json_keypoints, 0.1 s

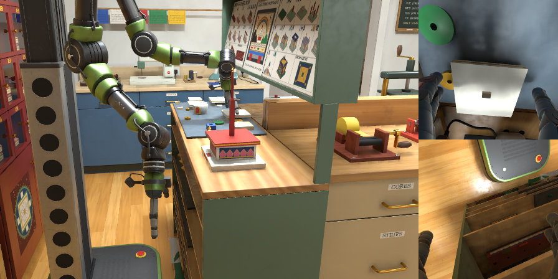R 229 -387 745, 8 20 -98, 19 96 21, 126, tips 0 -88 137, 12 87 138, -12 87 138. L 587 229 919, 17 0 -98, 0 100 0, 126, tips 0 75 145, 12 -74 146, -12 -75 147. Base. Camera 202 -1360 1277, 17 94 -30, 98 -18 1
{"right": {"points": [218.9, -411.1, 861.9, 214.5, -457.5, 729.4, 242.7, -317.4, 760.0], "thumb": [0.0, -88.2, 137.0], "index": [11.5, 87.2, 138.4], "middle": [-11.5, 87.0, 138.0]}, "left": {"points": [566.3, 229.5, 1037.2, 587.2, 302.3, 918.9, 587.3, 156.2, 919.2], "thumb": [0.0, 75.3, 145.3], "index": [11.5, -74.4, 146.5], "middle": [-11.5, -74.7, 146.6]}, "base": [0.0, 0.0, 0.000]}

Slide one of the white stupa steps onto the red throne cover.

{"right": {"points": [218.8, -411.0, 862.0, 214.3, -457.4, 729.5, 242.5, -317.3, 760.0], "index": [11.5, 87.5, 138.2]}, "left": {"points": [566.1, 228.3, 1022.6, 587.1, 300.0, 904.3, 587.1, 156.3, 904.5], "thumb": [0.0, 70.3, 145.3], "index": [11.5, -69.4, 146.5], "middle": [-11.5, -69.2, 146.6]}, "base": [0.0, 0.1, 0.000]}
